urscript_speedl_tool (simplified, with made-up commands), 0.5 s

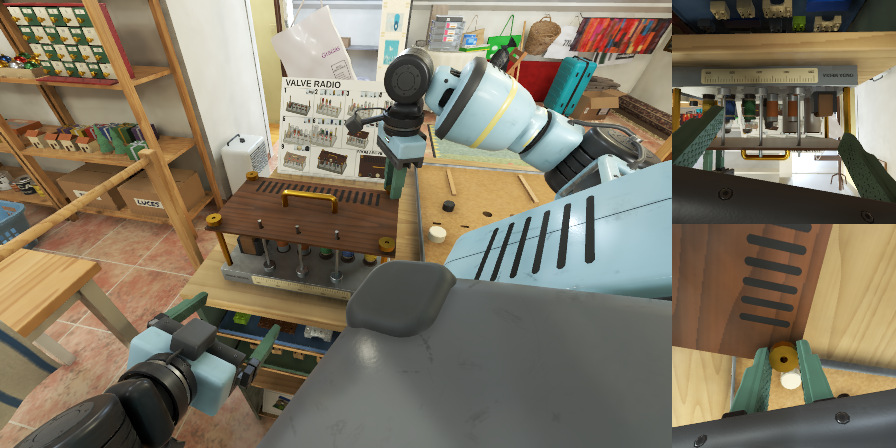R 116 312 487, 0 100 0, -22 0 98, 25. L -146 365 224, 21 45 87, -92 -20 33, 110. Base. Head -55 40. Camera 1320, 0 64 77, 100 0 0

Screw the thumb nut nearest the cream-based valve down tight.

right: speedl(in_tool([0.000, 0.000, 0.000, 0.00, 0.00, -0.05]), a=5)
right: rq_move(164)
left: speedl(in_tool([0.000, 0.000, 0.000, 0.00, 0.00, 0.00]), a=5)
left: rq_move(0)
set_base([0.000, 0.000, 0.000])
set_head([0.00, 0.00])
